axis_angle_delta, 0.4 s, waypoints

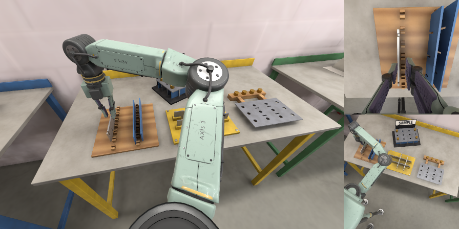R 646 273 942, 0 0 -100, 21 -98 0, 18. Base. Camera 238 3 1320, 73 2 -68, 3 -100 0

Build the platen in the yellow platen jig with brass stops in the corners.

position: -0.1 0.9 -0.1; rotation: 0.90 -0.43 -0.02 0.4
